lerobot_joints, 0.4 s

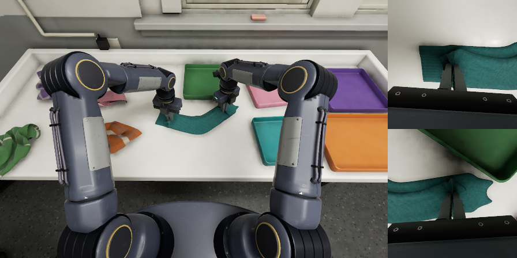R joints -2 60 10 67 -33 61 -10, 602 -139 19, 0 0 -100, 57 -82 0, 3. L joints -7 54 6 81 -31 54 15, 549 108 19, 0 0 -100, -28 -96 0, 3. Torso joints 530. Base. Head 0 56. Camera 45 0 681, 56 0 -83, 0 -100 0
{"right_j1.pos": -1.8, "right_j2.pos": 59.6, "right_j3.pos": 9.6, "right_j4.pos": 66.6, "right_j5.pos": -32.9, "right_j6.pos": 61.1, "right_j7.pos": -9.9, "right_grip.pos": 3, "left_j1.pos": -6.8, "left_j2.pos": 54.1, "left_j3.pos": 6.2, "left_j4.pos": 80.6, "left_j5.pos": -31.1, "left_j6.pos": 53.8, "left_j7.pos": 14.6, "left_grip.pos": 3, "t1.pos": 530.0, "forward.pos": 0.0, "left.pos": 0.0, "turn_left.pos": 0.0, "pan.pos": 0.1, "tilt.pos": 56.1}

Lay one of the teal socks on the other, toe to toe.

{"right_j1.pos": -1.3, "right_j2.pos": 60.0, "right_j3.pos": 9.6, "right_j4.pos": 65.4, "right_j5.pos": -32.8, "right_j6.pos": 61.7, "right_j7.pos": -10.8, "right_grip.pos": 23, "left_j1.pos": -6.0, "left_j2.pos": 54.0, "left_j3.pos": 6.2, "left_j4.pos": 80.3, "left_j5.pos": -31.1, "left_j6.pos": 54.0, "left_j7.pos": 13.7, "left_grip.pos": 23, "t1.pos": 530.0, "forward.pos": 0.0, "left.pos": -0.2, "turn_left.pos": 0.0, "pan.pos": 0.0, "tilt.pos": 56.1}
